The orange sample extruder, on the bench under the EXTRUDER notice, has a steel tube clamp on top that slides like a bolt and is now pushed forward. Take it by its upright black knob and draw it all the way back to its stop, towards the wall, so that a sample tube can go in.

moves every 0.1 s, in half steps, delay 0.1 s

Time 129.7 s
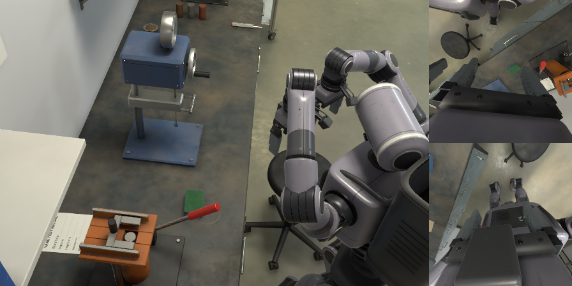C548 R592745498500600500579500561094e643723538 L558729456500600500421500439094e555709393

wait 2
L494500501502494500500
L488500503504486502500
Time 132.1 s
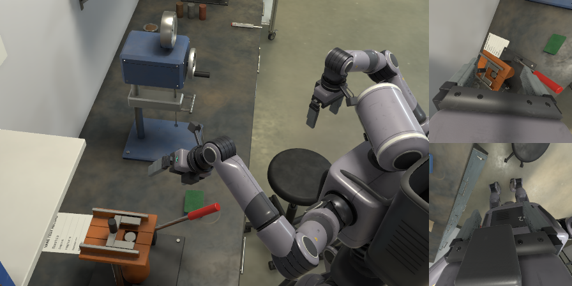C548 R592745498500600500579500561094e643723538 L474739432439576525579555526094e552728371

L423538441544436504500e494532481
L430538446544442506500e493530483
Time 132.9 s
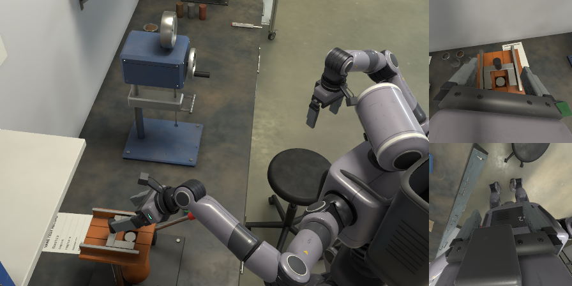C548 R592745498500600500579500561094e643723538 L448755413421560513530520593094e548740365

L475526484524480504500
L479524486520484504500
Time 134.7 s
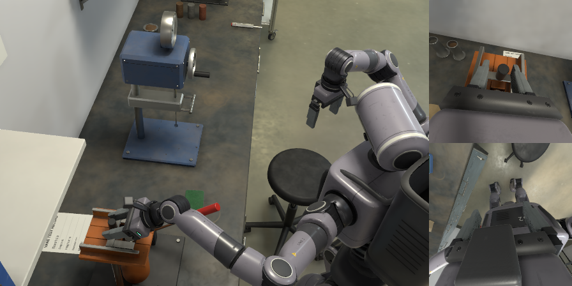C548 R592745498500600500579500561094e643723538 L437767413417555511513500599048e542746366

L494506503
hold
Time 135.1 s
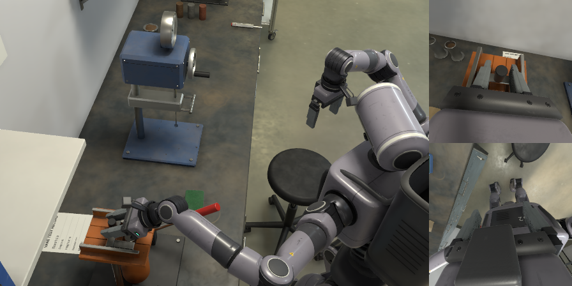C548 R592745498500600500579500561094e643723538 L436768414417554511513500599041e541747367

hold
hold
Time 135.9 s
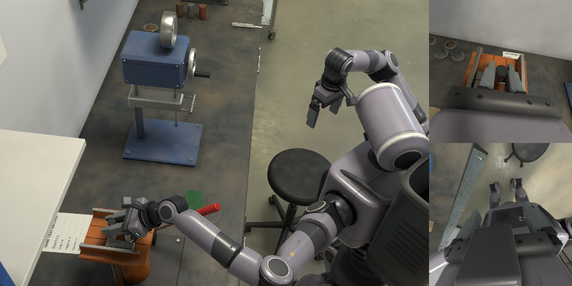C548 R592745498500600500579500561094e643723538 L436768413417554511513500599026e541747367

L484500503
L480500502
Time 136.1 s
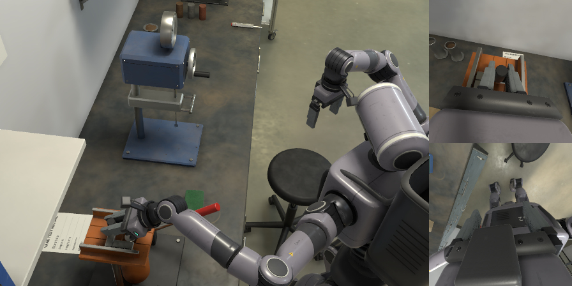C548 R592745498500600500579500561094e643723538 L435768414417554511513500599026e540747367

L478500502
L476498504
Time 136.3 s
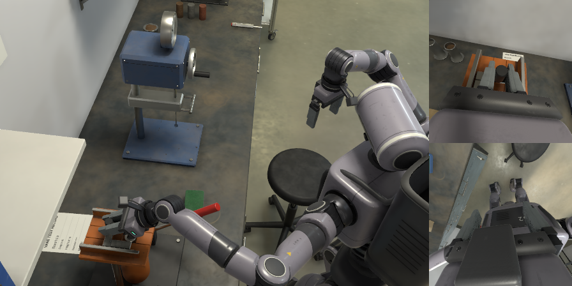C548 R592745498500600500579500561094e643723538 L433768414417554511513500599026e538748368

L476498504
L476498504
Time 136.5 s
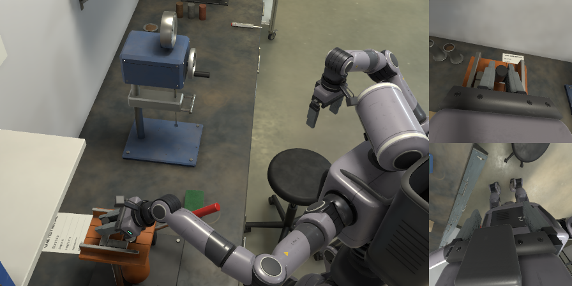C548 R592745498500600500579500561094e643723538 L431768414417555511513500599026e536750369

L478498504
L478498504
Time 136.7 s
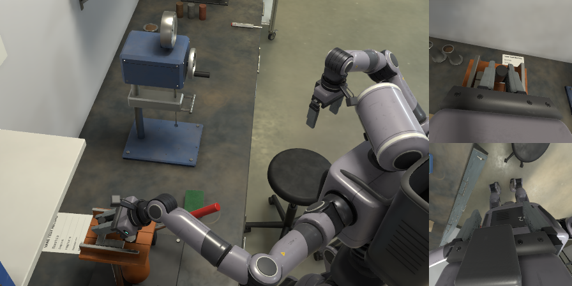C548 R592745498500600500579500561094e643723538 L429768414417555510513500599026e534751371

L480500502
L488500503
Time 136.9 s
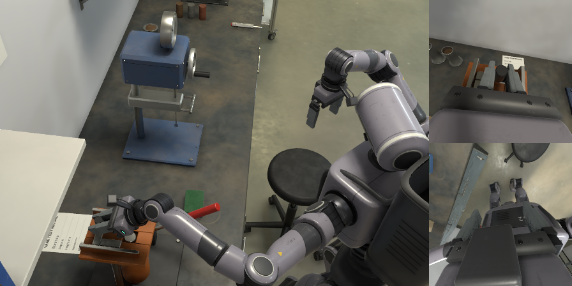C548 R592745498500600500579500561094e643723538 L427768415417555510513500599026e532753372

hold
hold
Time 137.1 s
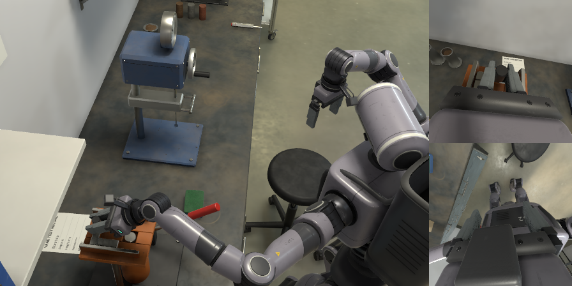C548 R592745498500600500579500561094e643723538 L425768415417554511513500599026e531754373

hold
L494500501
L490500503e487520509
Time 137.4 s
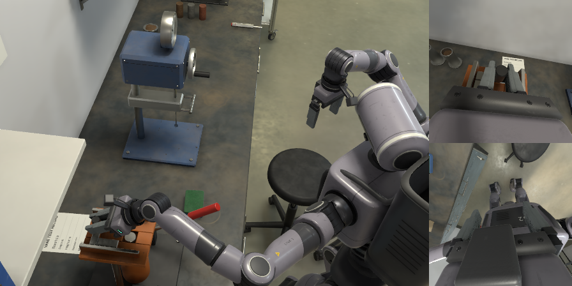C548 R592745498500600500579500561094e643723538 L425768415417554511513500599026e531754373

L486500503e485524511
L486500503e487518511
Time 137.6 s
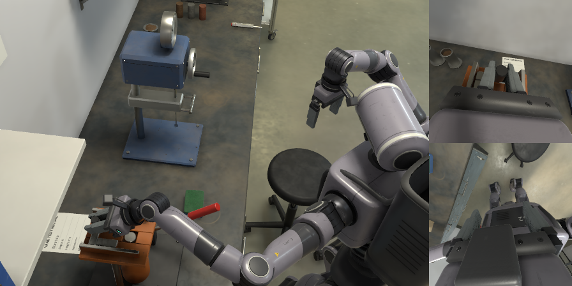C548 R592745498500600500579500561094e643723538 L424768415417554511513500599026e530756374

hold
hold
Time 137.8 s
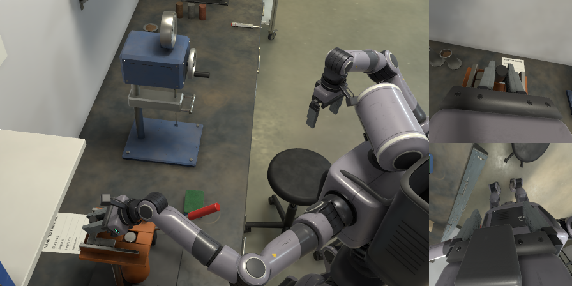C548 R592745498500600500579500561094e643723538 L423768415417554510513500599026e529758375

hold
L494500501
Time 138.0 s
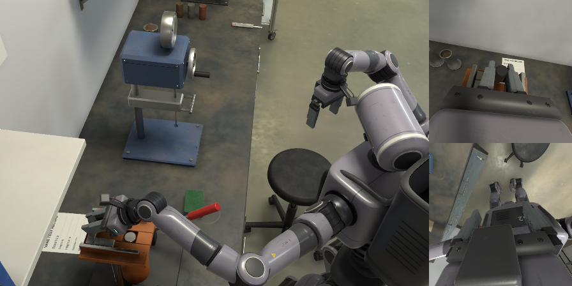C548 R592745498500600500579500561094e643723538 L423768415417554510513500599026e529758375

L490500501
L486500503
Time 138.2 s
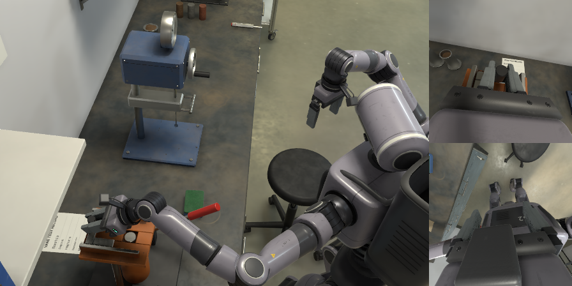C548 R592745498500600500579500561094e643723538 L422768415417554510513500599026e528758375

L486500503e487512513
hold
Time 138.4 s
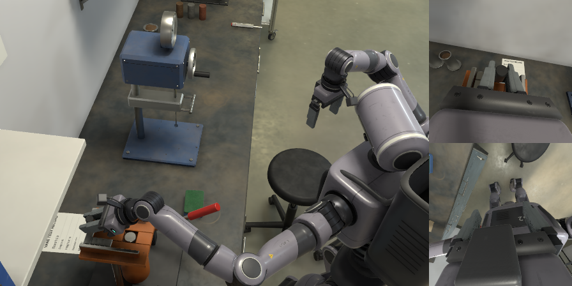C548 R592745498500600500579500561094e643723538 L421768415417554510513500599026e527760376

hold
hold
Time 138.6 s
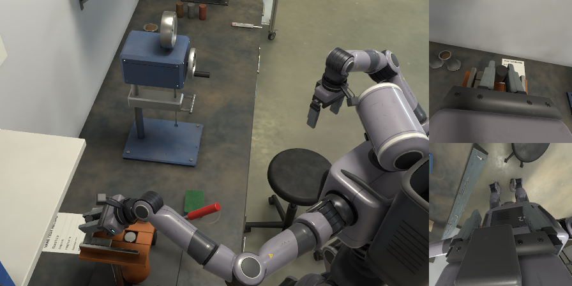C548 R593745498500600500579500561094e643723538 L421768415417555510513500599026e526760377

hold
L490500501
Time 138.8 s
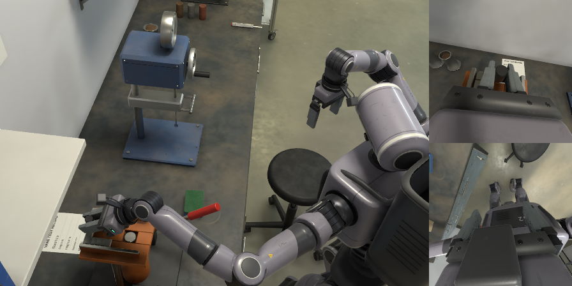C548 R593745498500600500579500561094e643723538 L421768415417555510513500599026e526760377

L486500503
L480500502
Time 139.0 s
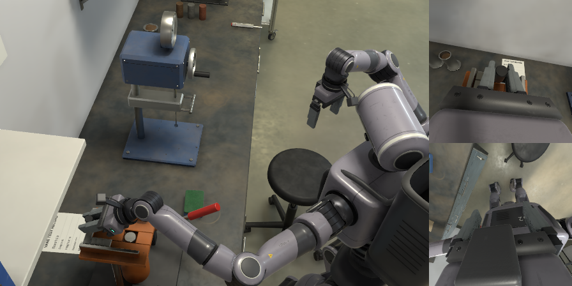C548 R593744498500600500579500561094e643723538 L420768415417555510512500599026e526761377

L480502502
hold
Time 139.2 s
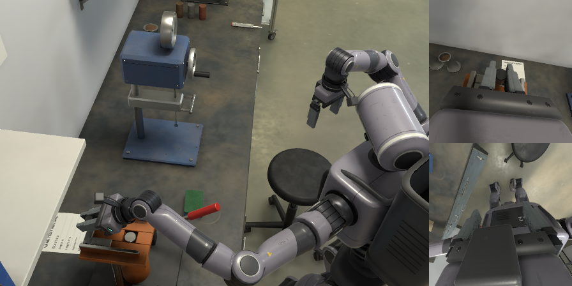C548 R593744498500600500579500561094e643723538 L419767416417555511513500599023e526760378

hold
hold
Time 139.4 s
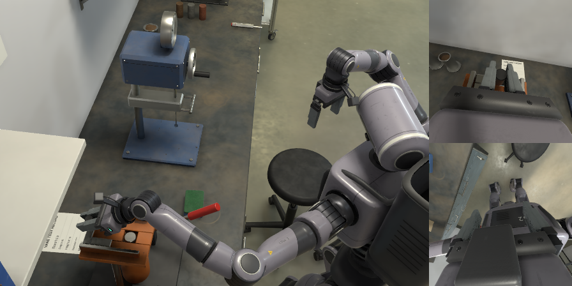C548 R593744498500600500579500561094e643723538 L419767416417555511513500599023e525759379

L490506501
L494506500500500500527
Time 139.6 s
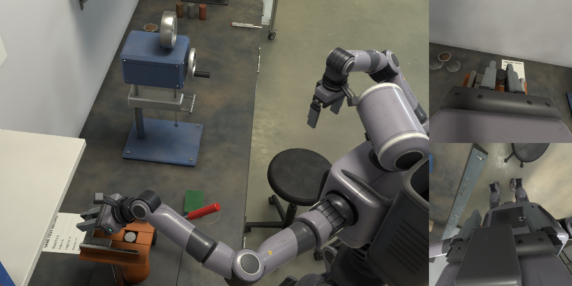C548 R593744498500600500579500561094e643723538 L419767416417555511513500599023e525759379

hold
hold
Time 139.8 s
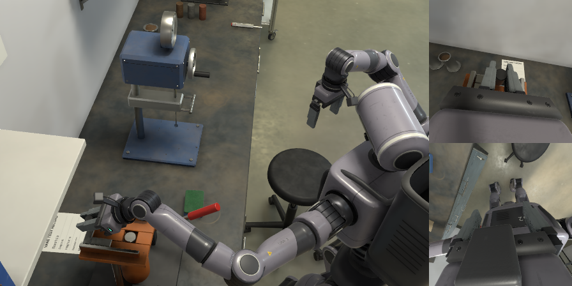C548 R592745498500600500579500561094e643723538 L419767416417555511513500599023e525760378

hold
hold
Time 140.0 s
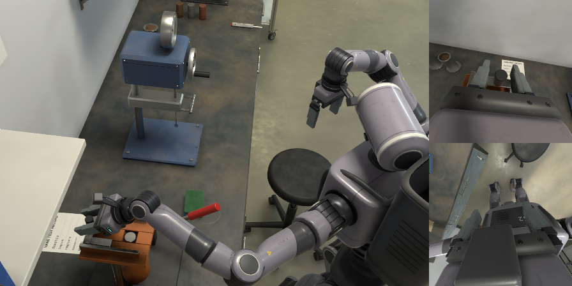C548 R592745498500600500579500561094e643723538 L418768416417555511513500599050e525760378

hold
hold
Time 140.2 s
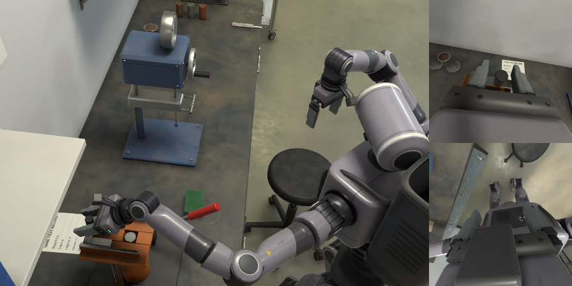C548 R592745498500600500579500561094e643723538 L418768415417555511513500599050e525760379

hold
L506496500500500500504
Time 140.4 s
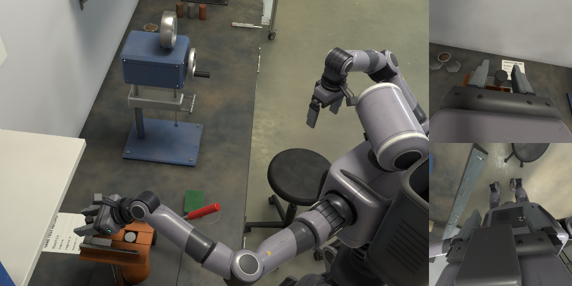C548 R592745498500600500579500561094e643723538 L418768416417555511513500599050e525760379

L512488499500500500515
L520478500
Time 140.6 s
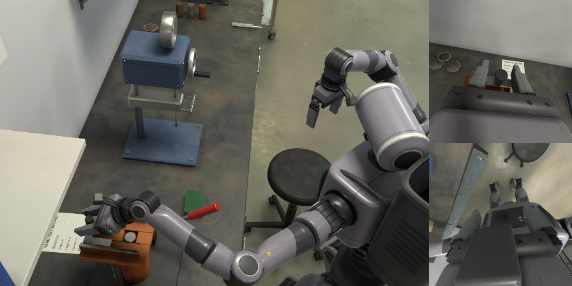C548 R592745498500600500579500561094e643723538 L419767416417555511513500599050e525760378

L528470498500500500512e513490485
L537462495e526470476
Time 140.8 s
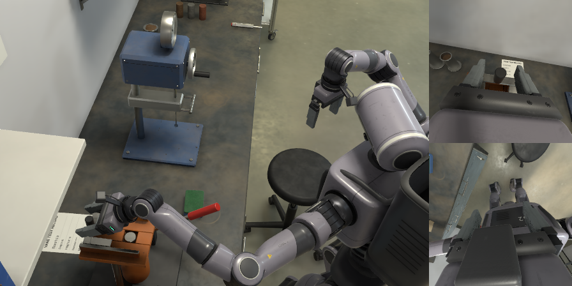C548 R592745498500600500579500561094e643723538 L421765416417555511513500599075e526761378

L543456490500500500511e528464474
L549454492e530470474
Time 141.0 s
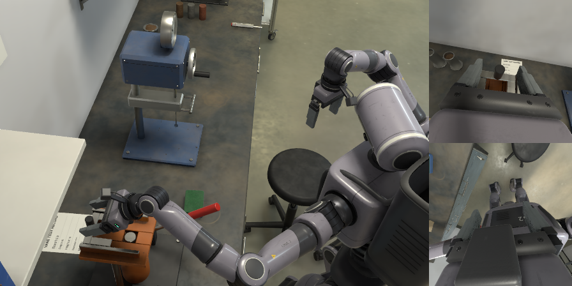C548 R592745498500600500579500561094e643723538 L425760415417554511513500599086e528758375

L549454494500500500508
L547454494
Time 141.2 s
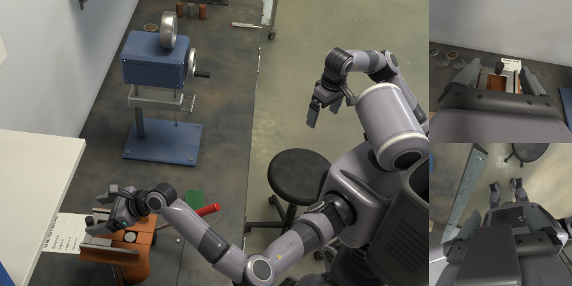C548 R592745498500600500579500561094e643723538 L431756414417554511513500599094e531755373

L545454494
L539460495
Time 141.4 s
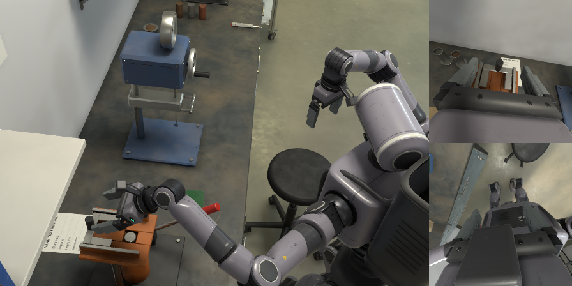C548 R592745498500600500579500561094e643723538 L436751413417554511513500599094e534752371

L530468497
L520478498
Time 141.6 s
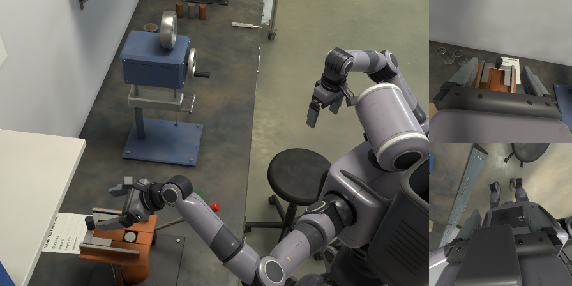C548 R592745498500600500579500561094e643723538 L439747413417554511513500599094e536750369

L514486499
hold
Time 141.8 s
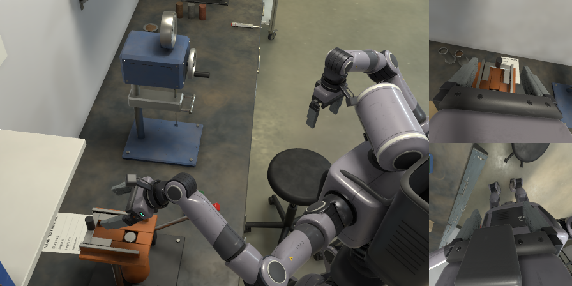C548 R592745498500600500579500561094e643723538 L441745413417554511513500599094e538749368

hold
L500500500
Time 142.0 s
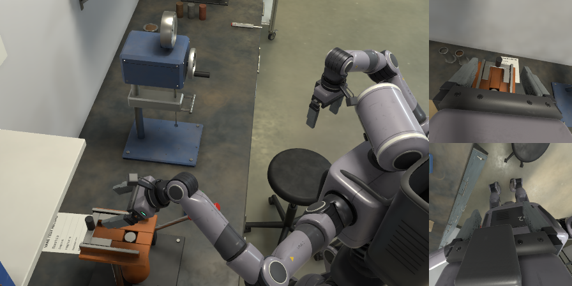C548 R592745498500600500579500561094e643723538 L442744413417554511513500599094e538749368

hold
hold
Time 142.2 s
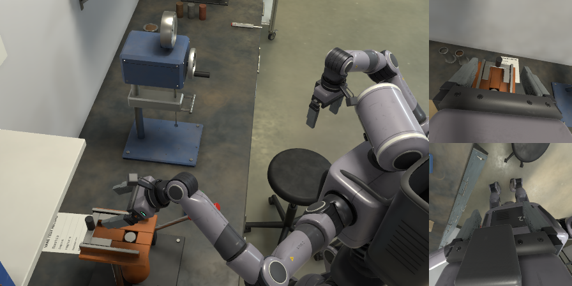C548 R592745498500600500579500561094e643723538 L442744413417554511513500599094e538749368

hold
hold
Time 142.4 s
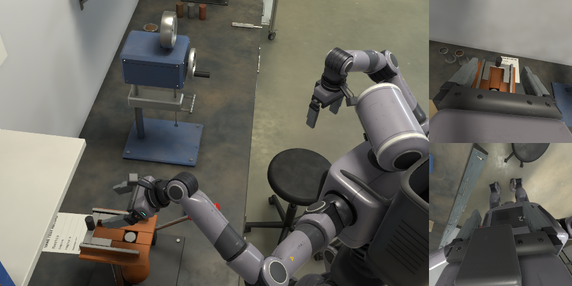C548 R592745498500600500579500561094e643723538 L442744413417554511513500599094e538749368

hold
hold
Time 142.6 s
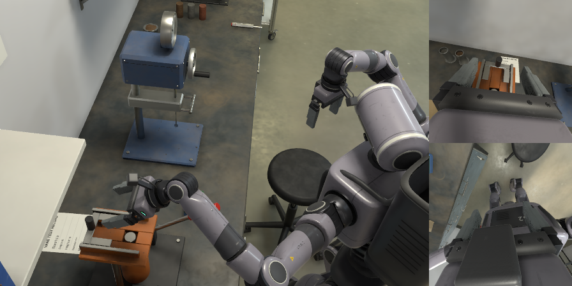C548 R592745498500600500579500561094e643723538 L442744413417554511513500599094e538749368

done
